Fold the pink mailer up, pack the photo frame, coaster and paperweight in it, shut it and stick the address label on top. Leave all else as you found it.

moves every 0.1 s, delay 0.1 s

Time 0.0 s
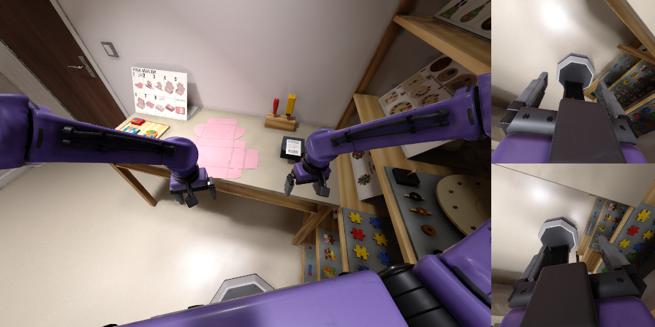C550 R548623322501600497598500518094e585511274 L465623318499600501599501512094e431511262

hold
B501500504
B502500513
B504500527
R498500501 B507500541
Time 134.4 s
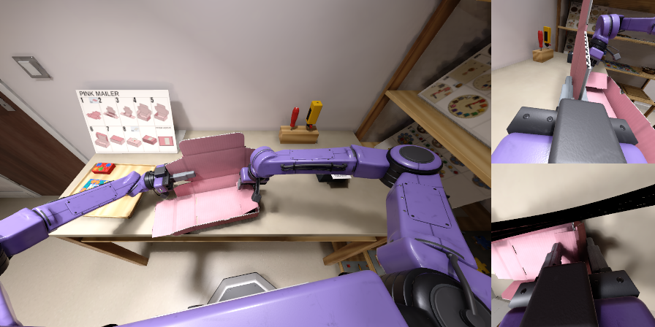C550 R500642338474595517596523517049e596575309 L454619338597495522523507403007e377581262

hold
R502509501
R502509501500500497496
R502509501500500497509
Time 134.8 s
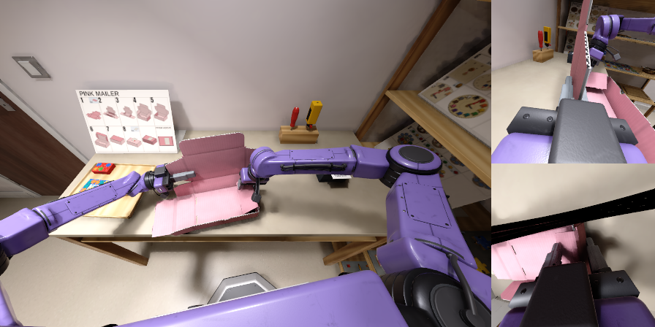C550 R500642338475595517596522517049e596575309 L454619338597495522523507403007e377581262

R501507501500500498514
R500504501 L500501501
R498497501500500500488 L500501499
R497495500
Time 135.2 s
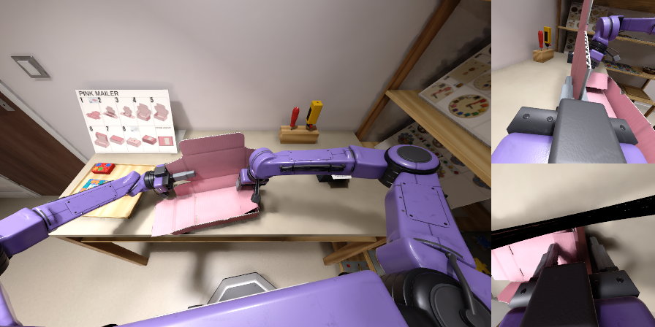C550 R500643338476595517596521517063e595575309 L454619338597495523523507403007e377581261

R498494500500500501500 L499501498
R498493500 L500501498
R500493500501499502500 L501501498500500502500
R500495499500498502503
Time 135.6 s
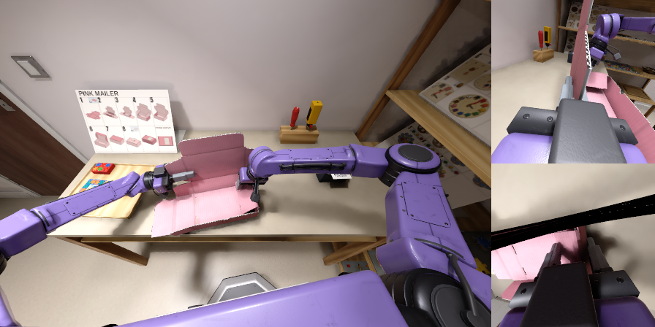C550 R499641338475595517596522517052e595574309 L454619337597496523523508403007e376580260

R502496499500497501506 L501502499
R503497498499497500500 L501503499
R503497498499497500500e505504497 L501503500
R501495498499498502500 L501504500
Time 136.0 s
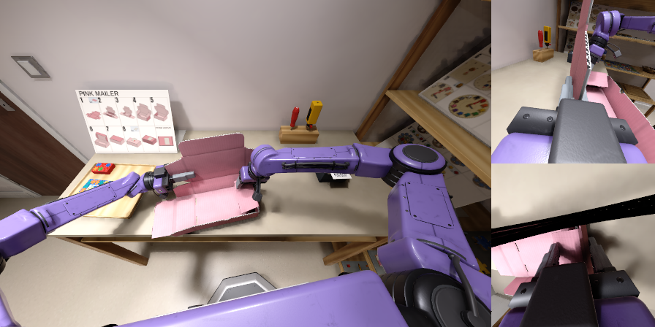C550 R500639337473595516595524521058e597574308 L454619337597496523523508403007e376580260

R500494499499499503506 L501504500500500502500
R499493501499499504500
R498492501499500504500 L502504500
R498491502499500504500 L502504500499500502500
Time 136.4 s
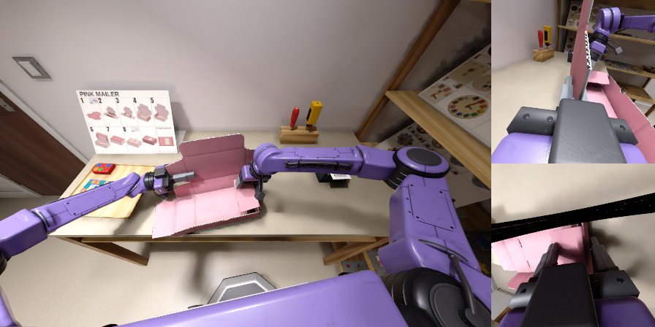C550 R500637337469594514593528522064e599575307 L454620337597496523523508403007e376581261

R499491501499500504500 L502504499
R499493501499500504500 L502504497
R500496500499500503504 L502504496
L502504495
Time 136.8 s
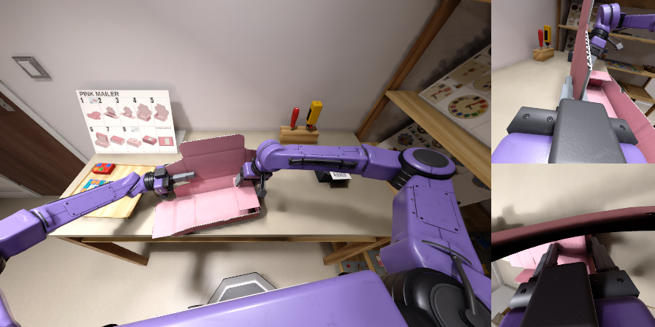C550 R499634337464592514592533521064e601575306 L454620336597497523523509403007e376580260

L502504496
R500500501500500500497 L502504496498500501500
hold
L502504496
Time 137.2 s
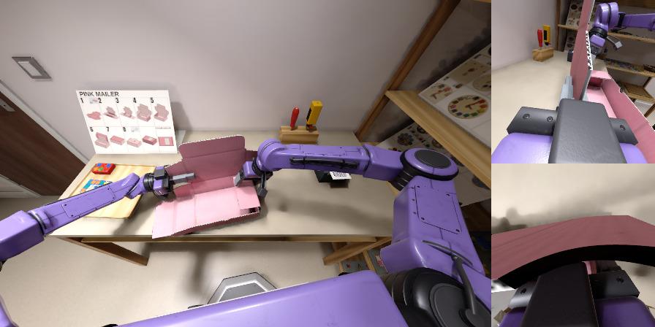C550 R499634337463592513592533522068e601575306 L455620335597497523523509403007e376580259

R500500500500500500507 L502504496
L502504496
L502504497
L502504497
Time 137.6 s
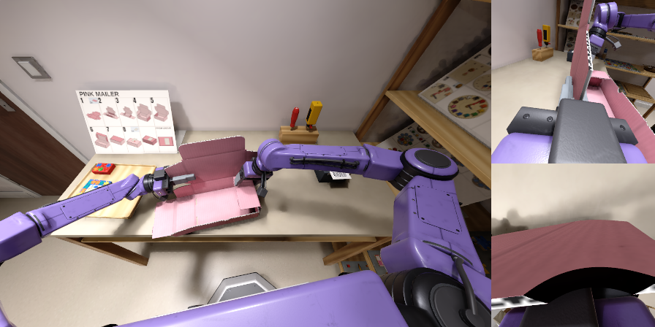C550 R499634337463592513592533522066e601574306 L455619334597497523524509403007e375580258

L502504497
L503504497
L503503497
hold
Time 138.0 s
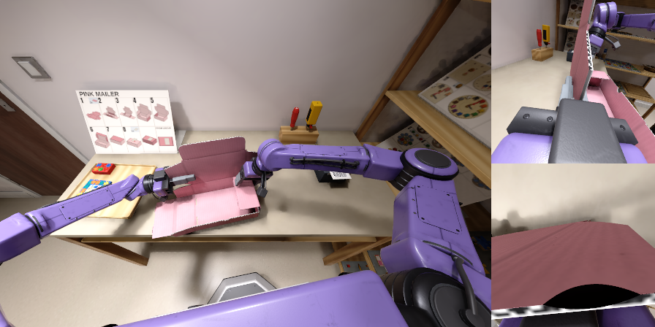C550 R499634337463592513592533522066e601574306 L455619334597497523524509403007e375580258

R500501501
hold
hold
hold
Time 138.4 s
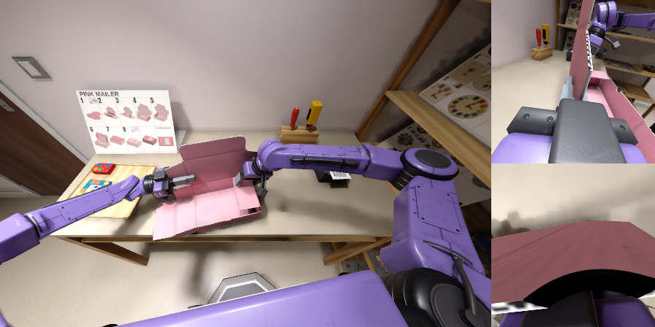C550 R499634337463592513592533522066e601574306 L455619333597498523523508403007e375580258

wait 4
R501501499499501501500
R502500497499502501503
R503500495498504501500
R503499495498504501495
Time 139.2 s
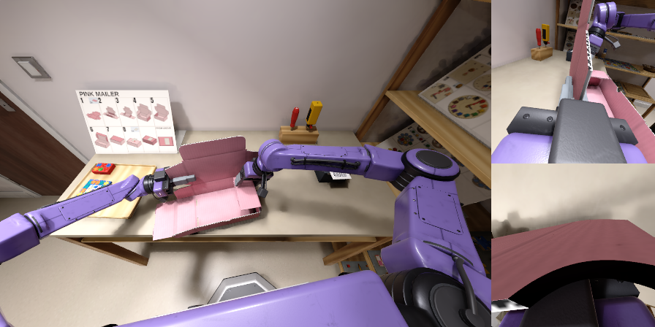C550 R500634336463592513592534519069e602574305 L455619333597498523523508403007e375580258

R503499495497504502500
R502498494497504502500 L500503499499500500500
R503498493497505502500
R504498492498505501500
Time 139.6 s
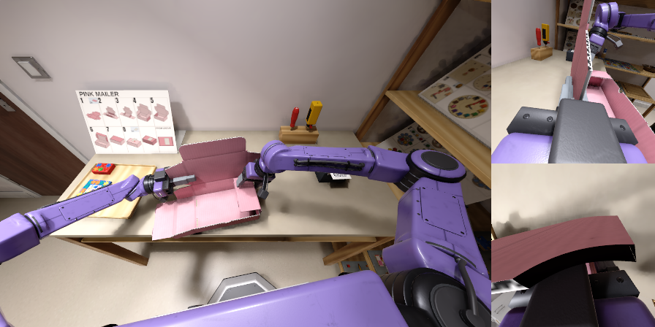C550 R501633334461591512592537512064e604574304 L456620333597498523523508403007e375580258

R504499491497506501500
R504501491497506501500
R505501490496508501500
R505501490497509501504
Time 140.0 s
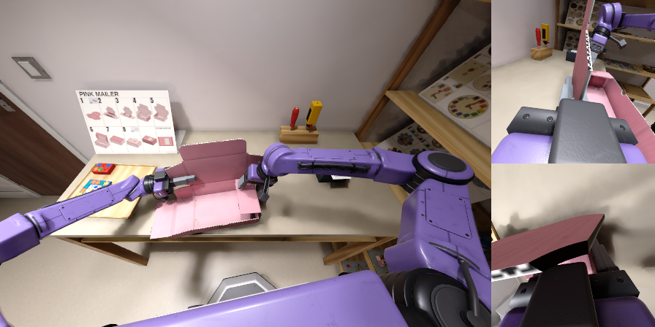C550 R503633331461591512592539503064e606574302 L456620333597498523523508403007e375580258

R505500489496510500500
R504500488496510500503e504501497
R504501488496510500500
R504502487496510500500
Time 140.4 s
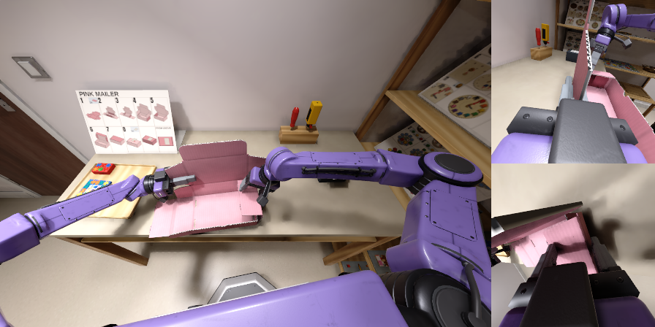C550 R504632327462592513591539490067e608573301 L456619333597498523523508403007e375579258

R504502487496510500500
R505501486496510500505
R505501485497510500500
R506501484497510500503
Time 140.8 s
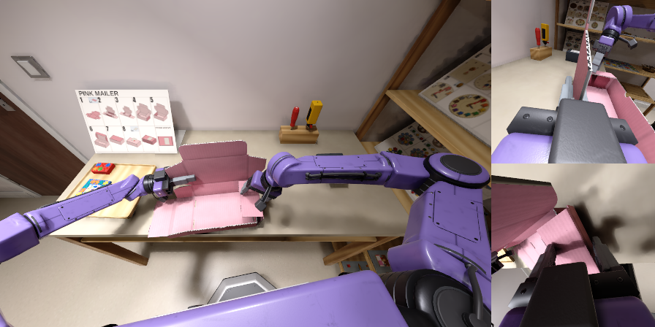C550 R506633322463592513589539476072e609572299 L456619333597498523523508403007e375579258

R505501483497510500500
R505501484497510500504
R503501486497509500500
R502501489497509500496
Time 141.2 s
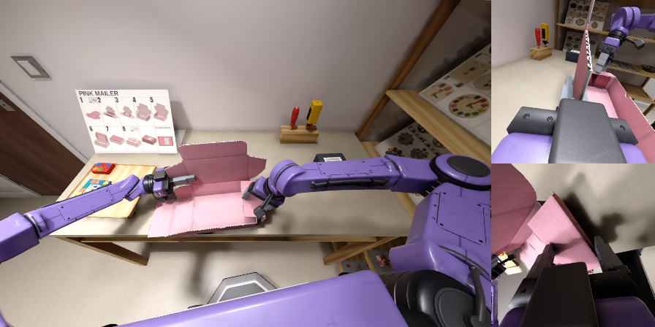C550 R508633317465592515585538464080e611571298 L456619333597498523523508403007e375579258

R500501493497508500500e500502501
R498500497498507500494
R496499500499506499500
R495498502499505499497
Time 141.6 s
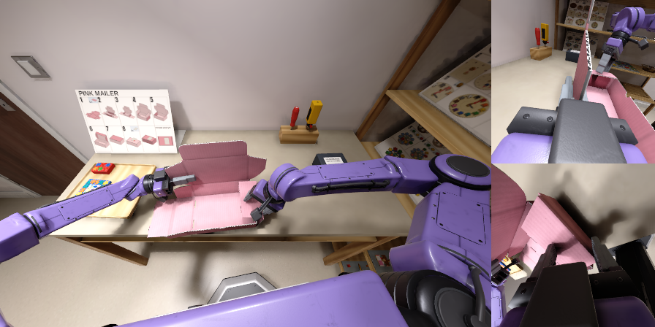C550 R507633315466593516581537455070e610571299 L456619333597498523523508403007e375579258

R495499503499504499500
R496499503499503499500
R496500503
hold
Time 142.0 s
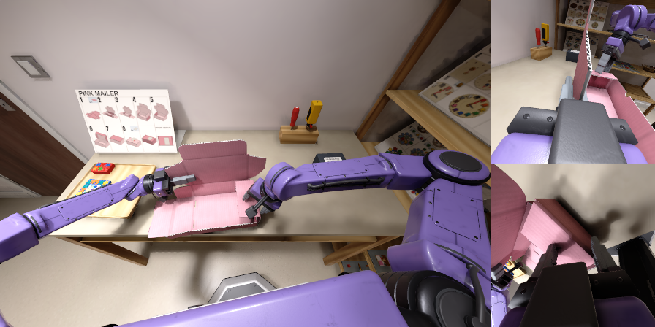C550 R506632316468594516580535451067e607570301 L456619333597498523523507403007e375579258

R497500502500501500500 L500502500
R497501502500501500503
R497501502
R497502502
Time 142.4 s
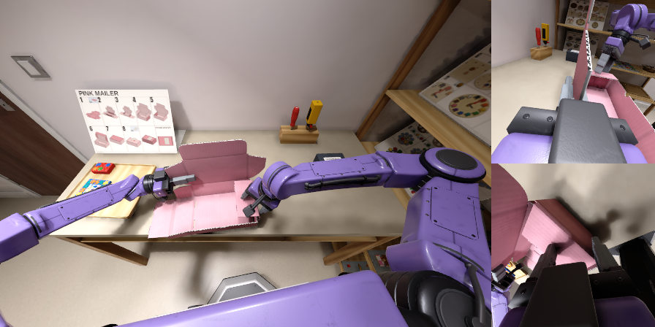C550 R505633317469594516579535450070e606570302 L456619333597498523523507403007e375579258

R498502503499501499500
R498502503
R498502503
R499502502
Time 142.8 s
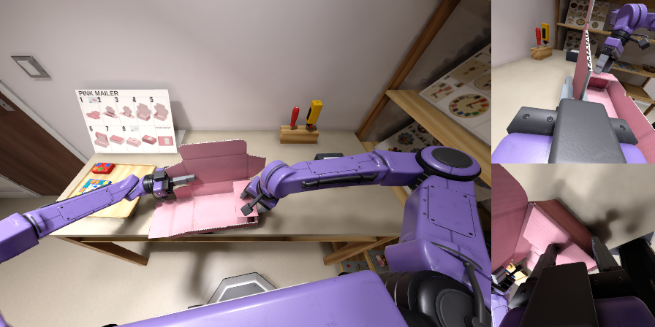C550 R504633317470594516579534449070e605570303 L456619333597498523523507403007e375579258

hold
R500501501
hold
hold
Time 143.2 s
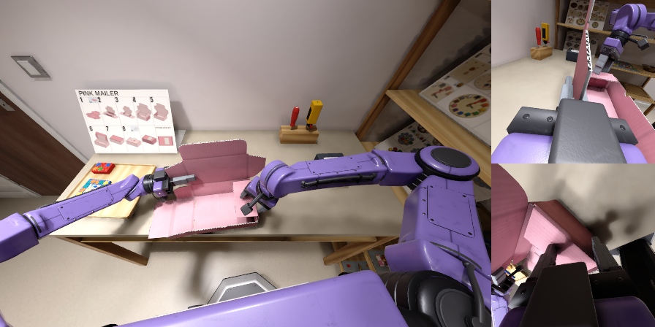C550 R504633318470594516579534449070e605570303 L456619333597498523523507403007e375579258

hold
L500502500
L500503500499500501500
hold
L500504500499500502500
L500505500499500503500
L500505500499500504500
hold
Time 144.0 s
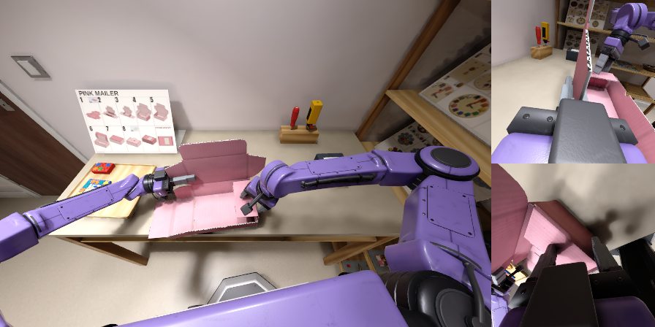C550 R504633318470594516579534449070e605570303 L456619333597500523523507403007e375579258

L500504499
L500504498
L500504496
L501504495499500502500
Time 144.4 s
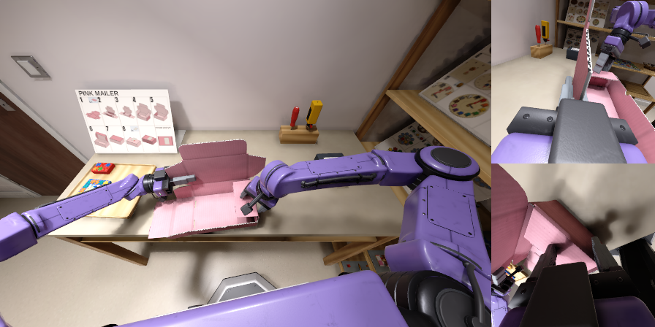C550 R504633318470594516579534449070e605570303 L456619333597500523523508403007e374579257

R500500500500500500504 L501504493
R500500501 L501504493
R500500501499499501504 L501504493
R501500502 L501504495
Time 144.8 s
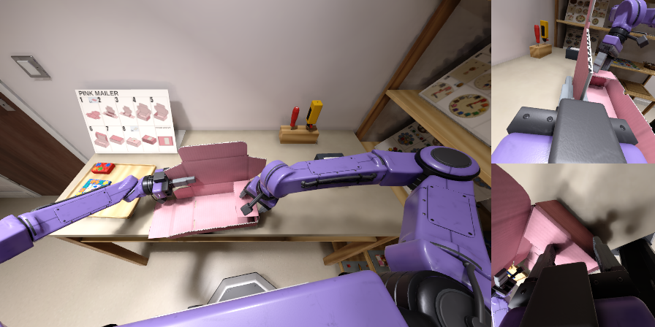C550 R504633318469594515579534450079e605570303 L456619331597501523523508403007e374578256

R501500502498499501503 L501504497
R502500502
R501500501499500501500
R500500499498500501500
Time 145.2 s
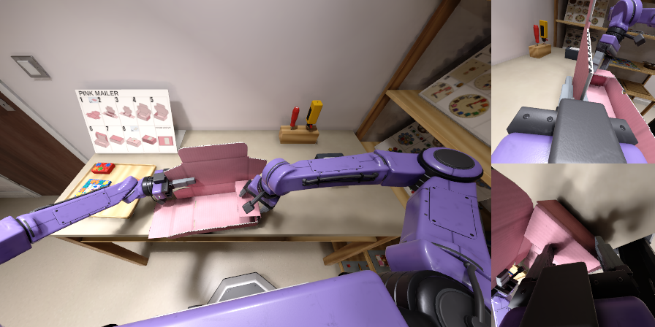C550 R505633318468594513579534450082e606571302 L456619330597501523523509403007e373578256

R500499497497499502500
R500499495497499502500
R501499492497499502505
R501500490497500502500
